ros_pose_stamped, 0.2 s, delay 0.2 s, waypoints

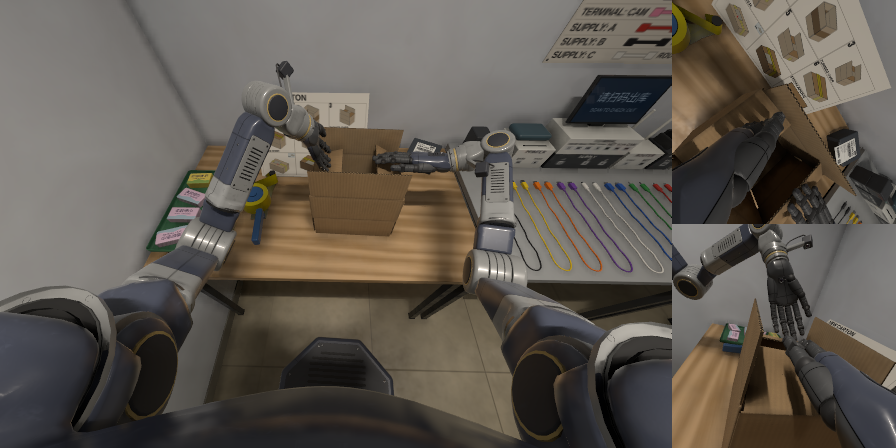R 560 -154 961, -20 49 -85, 38 84 39, 30, tips 56 104 75, 27 144 96, 5 154 101, -18 146 96, -40 124 85. L 609 4 1072, 26 -92 -29, -38 -37 85, 28, tips 56 -104 74, 26 -140 101, 5 -153 103, -17 -143 99, -40 -123 85. Base. Head 3 56. Camera 104 3 1435, 56 3 -83, 6 -100 0
right_pose: {position: {x: 0.5596, y: -0.1536, z: 0.9612}, orientation: {x: -0.166, y: -0.947, z: -0.231, w: 0.148}}
right_gripper: {position: 0.0301}
right_thumb: {thumb_x: 0.0558, thumb_y: 0.1037, thumb_z: 0.0747}
right_index: {index_x: 0.0269, index_y: 0.1436, index_z: 0.0963}
right_middle: {middle_x: 0.0051, middle_y: 0.1541, middle_z: 0.1012}
right_ring: {ring_x: -0.0179, ring_y: 0.1458, ring_z: 0.0960}
right_little: {little_x: -0.0397, little_y: 0.1237, little_z: 0.0845}
left_pose: {position: {x: 0.6092, y: 0.0044, z: 1.0721}, orientation: {x: 0.797, y: -0.084, z: 0.224, w: 0.554}}
left_gripper: {position: 0.0279}
left_thumb: {thumb_x: 0.0556, thumb_y: -0.1035, thumb_z: 0.0742}
left_index: {index_x: 0.0263, index_y: -0.1404, index_z: 0.1009}
left_middle: {middle_x: 0.0046, middle_y: -0.1525, middle_z: 0.1026}
left_ring: {ring_x: -0.0172, ring_y: -0.1434, ring_z: 0.0991}
left_little: {little_x: -0.0402, little_y: -0.1228, little_z: 0.0848}
base: {forward: 0.0000, left: 0.0000, turn_left: 0.000}
head: {pan: 0.060, tilt: 0.978}

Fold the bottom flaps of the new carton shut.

right_pose: {position: {x: 0.5753, y: -0.0825, z: 0.9312}, orientation: {x: 0.030, y: -0.969, z: -0.241, w: 0.038}}
right_gripper: {position: 0.0294}
right_thumb: {thumb_x: 0.0558, thumb_y: 0.1036, thumb_z: 0.0755}
right_index: {index_x: 0.0274, index_y: 0.1436, index_z: 0.0966}
right_middle: {middle_x: 0.0049, middle_y: 0.1532, middle_z: 0.1018}
right_ring: {ring_x: -0.0172, ring_y: 0.1449, ring_z: 0.0970}
right_little: {little_x: -0.0398, little_y: 0.1233, little_z: 0.0847}
left_pose: {position: {x: 0.6105, y: 0.0165, z: 1.0541}, orientation: {x: 0.795, y: -0.082, z: 0.225, w: 0.557}}
left_gripper: {position: 0.0281}
left_thumb: {thumb_x: 0.0558, thumb_y: -0.1038, thumb_z: 0.0752}
left_index: {index_x: 0.0264, index_y: -0.1429, index_z: 0.0972}
left_middle: {middle_x: 0.0043, middle_y: -0.1529, middle_z: 0.1024}
left_ring: {ring_x: -0.0180, ring_y: -0.1438, ring_z: 0.0987}
left_little: {little_x: -0.0399, little_y: -0.1221, little_z: 0.0853}
base: {forward: 0.0000, left: -0.0002, turn_left: 0.000}
head: {pan: 0.071, tilt: 0.967}
